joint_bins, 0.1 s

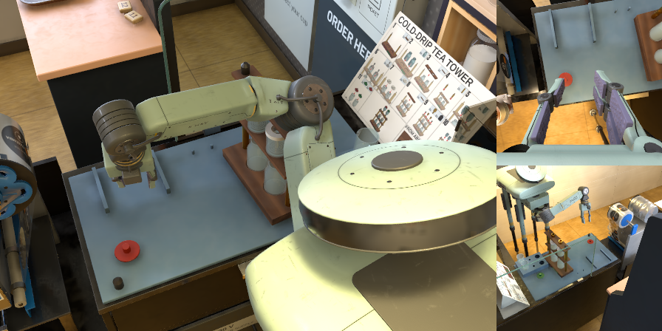R joints 31 123 -62 109 -71 108 103, 606 194 276, 36 -12 -93, -31 -95 0, 46. Torso joints 620. Base. Camera -127 382 1111, 57 -35 -74, -53 -85 0

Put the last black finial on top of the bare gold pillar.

119 126 120 133 125 124 139 98 128 128 128 128
